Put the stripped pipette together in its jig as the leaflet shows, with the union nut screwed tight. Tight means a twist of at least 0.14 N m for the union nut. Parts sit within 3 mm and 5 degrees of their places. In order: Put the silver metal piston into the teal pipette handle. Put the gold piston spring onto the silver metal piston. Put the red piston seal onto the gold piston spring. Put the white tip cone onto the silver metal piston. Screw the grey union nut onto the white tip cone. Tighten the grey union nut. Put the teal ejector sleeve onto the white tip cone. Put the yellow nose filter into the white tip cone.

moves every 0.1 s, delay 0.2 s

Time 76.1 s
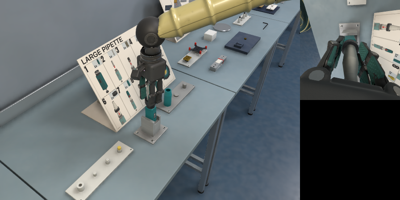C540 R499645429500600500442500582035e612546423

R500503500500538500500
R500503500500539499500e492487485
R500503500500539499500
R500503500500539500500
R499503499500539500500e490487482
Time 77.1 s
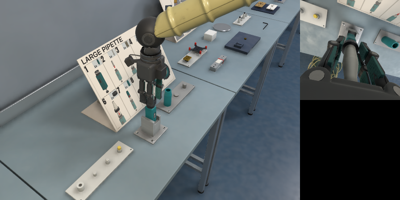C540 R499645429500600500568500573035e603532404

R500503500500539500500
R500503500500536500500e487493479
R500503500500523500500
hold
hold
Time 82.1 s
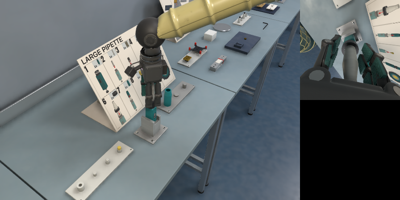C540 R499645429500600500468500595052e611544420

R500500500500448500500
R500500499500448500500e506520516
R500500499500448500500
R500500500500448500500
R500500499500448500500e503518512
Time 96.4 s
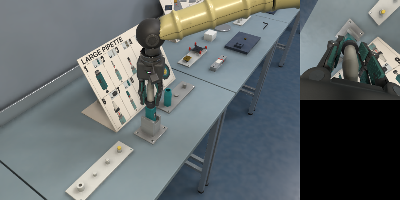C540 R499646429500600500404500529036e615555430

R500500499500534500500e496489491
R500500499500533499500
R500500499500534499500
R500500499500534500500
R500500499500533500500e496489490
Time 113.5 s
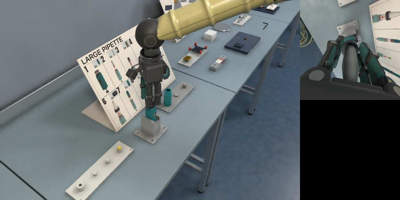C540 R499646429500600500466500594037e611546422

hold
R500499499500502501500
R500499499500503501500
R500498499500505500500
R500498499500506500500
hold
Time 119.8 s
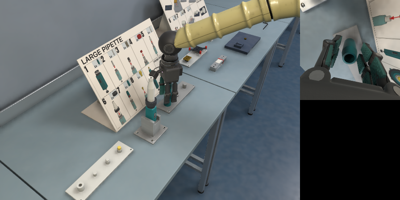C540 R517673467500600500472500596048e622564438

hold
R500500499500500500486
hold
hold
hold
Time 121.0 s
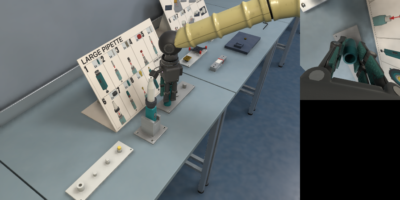C540 R517673466500600500472500596028e622564438

R500485499
R501482499
R500480499
R499478499e505493498
R499474499e506492497
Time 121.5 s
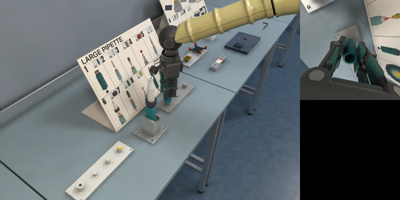C540 R517666466500600500472500596028e624560436

R500472500e505490496
R500469500e505489495
R499467500e505489495
R500466499e505489494
R500464499e505488493
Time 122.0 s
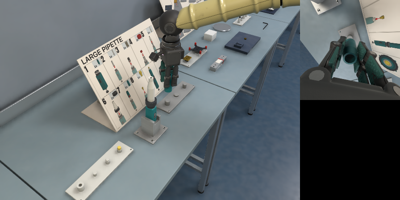C540 R517651466500600500472500596028e627555434

R500463498e504488493
R499462497e503487492
R497464492e501487491
R495466487e500487490
R493469481e498486489
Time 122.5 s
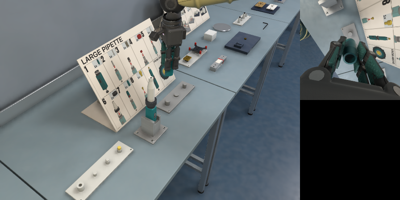C540 R517633466500600500472500596028e629550431

R491472475e497486488
R489475472e495486487
R488477470e493487487
R488478470e493487487
R489480471500500500500e493488488
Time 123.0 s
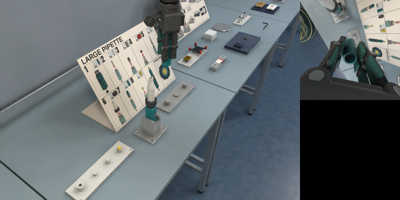C540 R512616455500600500472500596028e628542425

R489483473e493490489
R488486474e491492489
R486490474e489493489
R485495475e488495490
R487502480e489498493
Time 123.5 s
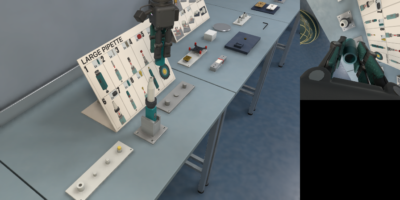C540 R506606439500600500472500596028e624535418

R489509484e490500496
R493514490e493502500
R497516496
R500514500
R501511501
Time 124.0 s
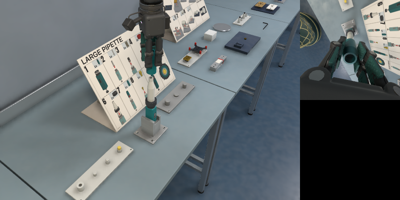C540 R500608429500600500472500596028e618534415

R500508500
R500506500
R500504500
R500503500
hold
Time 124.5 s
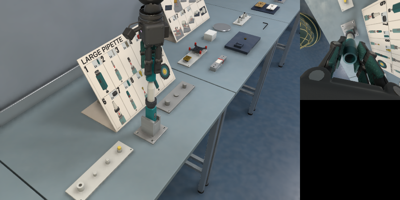C540 R499615429500600500472500596028e617536416

hold
hold
R500502500
R500506500
R500509500
R500509500
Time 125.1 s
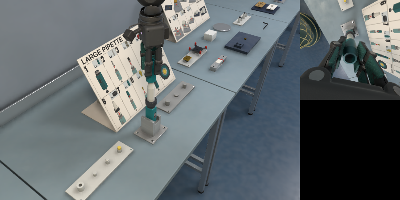C540 R499616429500600500472500596028e617536416

R500509500
R500509499
R500507499
R499506499
R500506499
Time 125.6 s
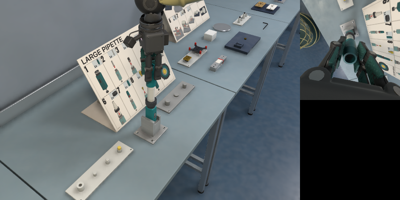C540 R499621430500600500472500596028e616537417

R500506499e500504504
R500507499
R500509500
R500510500
R500510500
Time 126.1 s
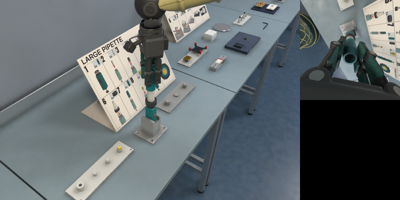C540 R499625429500600500472500596028e616539418

R500510500
R500510499
R499509499
R499507500
R500506500
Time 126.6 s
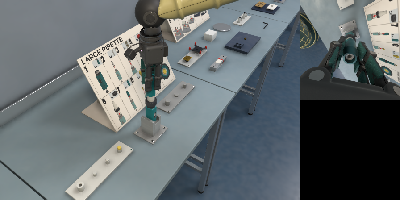C540 R499631429500600500472500596028e614540419

R500505500
hold
hold
hold
R501501499
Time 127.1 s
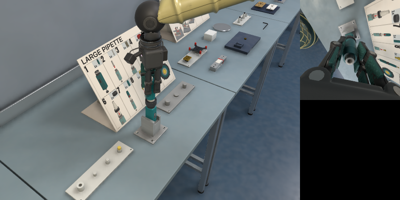C540 R499634430500600500472500596028e614541419

R501503499
R501503499
R501503499
R500503500
R499503500
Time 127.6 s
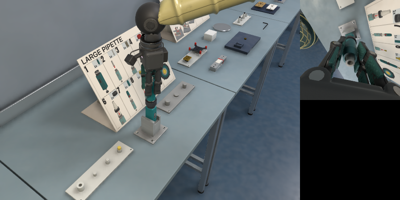C540 R500635429500600500472500596028e614541419

R500503499
R500503499
R500504500
R500505500
R500506500
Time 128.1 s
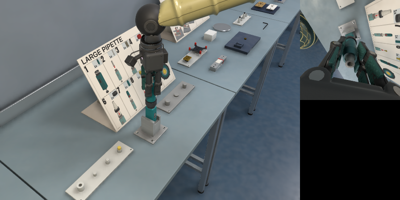C540 R500635429500600500472500596028e614541419

R500507500
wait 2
R500505500
R500503500
R500502500
R500501500
R500499499e501502502
R500498499
hold
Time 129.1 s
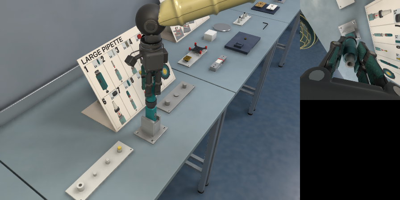C540 R500635430500600500472500596028e614541419

hold
hold
hold
R500498500
hold
R500498499
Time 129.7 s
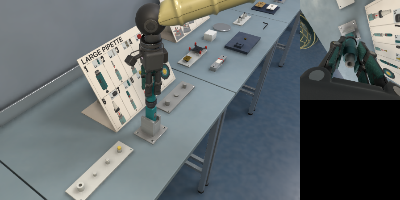C540 R500635429500600500472500596028e614542420

R500498499
hold
hold
hold
R500501499
R500502499
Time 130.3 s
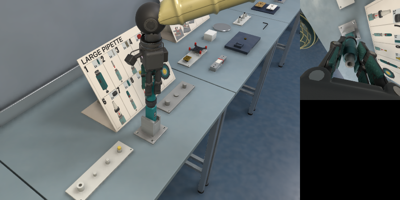C540 R500635429500600500472500596028e614542420

R500502499
R500502500
R500501500
hold
hold
R500501500500500500515
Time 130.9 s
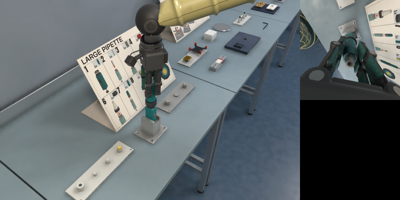C540 R500635429500600500472500596028e614542420

hold
hold
hold
R500497499
R500493499
R500488500
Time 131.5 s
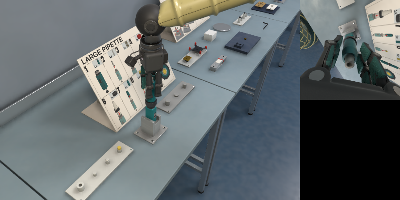C540 R500636429500600500472500596044e614542420

R500482500
R500477499
R500473499
R500473500e504494496
R500474500e503495497
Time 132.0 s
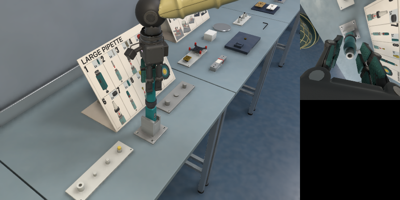C540 R500628429500600500472500596044e615539418

R499481500e502496497
hold
hold
R500500500
hold
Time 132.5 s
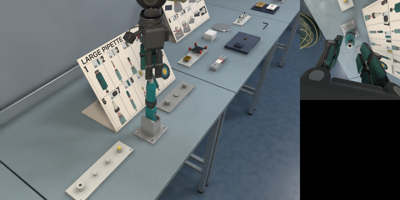C540 R499617429500600500472500596044e617537416

hold
R500494499
R499490498
R493490493500502500500
R486494488500503500500
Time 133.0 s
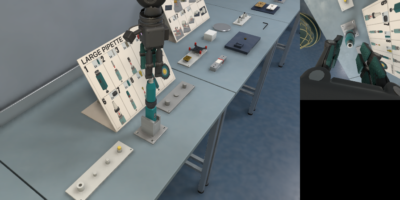C540 R499615429500600500472500596044e617536416

R481499482501504500500
R479502478501506500495
R478503477500506500500e477500488
R475505476500506500492e476503489
R473508475500506500500
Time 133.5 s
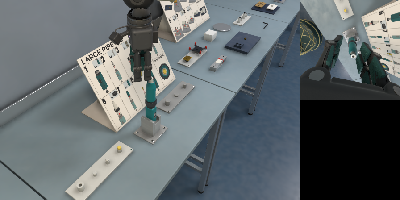C540 R489614419500600500480500598038e607534409

R472511475500505500497
R475519477500505501500
R479530481500506501496
R485537488500506500500
R491541492500506500500e484514502
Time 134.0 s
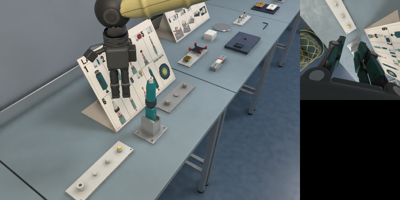C540 R475624407500600500492500600028e592537402

R495543495500505501500
R498543498500504501500
R499542499
R499540499500501500497
R500538500e491516507
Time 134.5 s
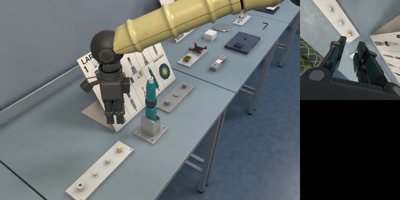C540 R472645405500600500500500600028e585543402

R501536501
R501533501
R500529499
R500525499
R501523499
